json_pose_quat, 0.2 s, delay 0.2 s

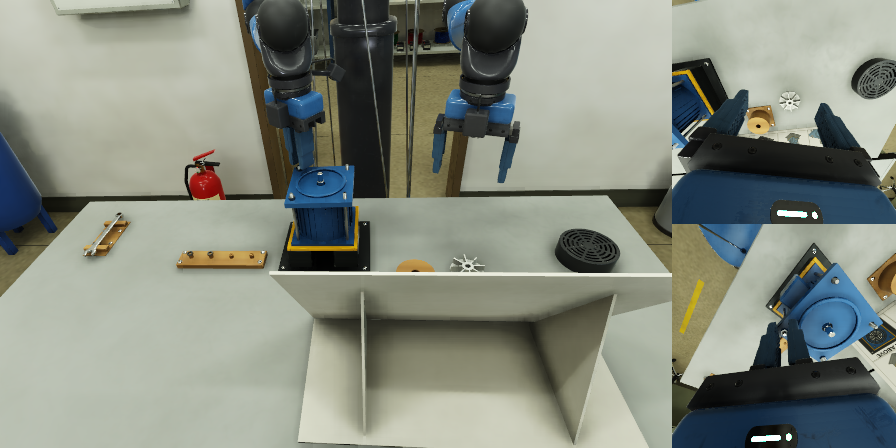R 417 -118 174, 0 0 -100, 65 76 0, 15. L 459 171 169, 0 0 -100, 34 94 0, 94. Camera 1042 -4 525, -78 -7 -63, -5 100 -6
{"right": {"position": [0.417, -0.118, 0.174], "rotation": [0.002, -0.348, -0.938, -0.001], "gripper": 0.015}, "left": {"position": [0.459, 0.171, 0.169], "rotation": [0.000, -0.171, -0.985, 0.000], "gripper": 0.094}}

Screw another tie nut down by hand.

{"right": {"position": [0.415, -0.120, 0.173], "rotation": [0.003, -0.153, -0.988, -0.001]}, "left": {"position": [0.460, 0.171, 0.169]}}
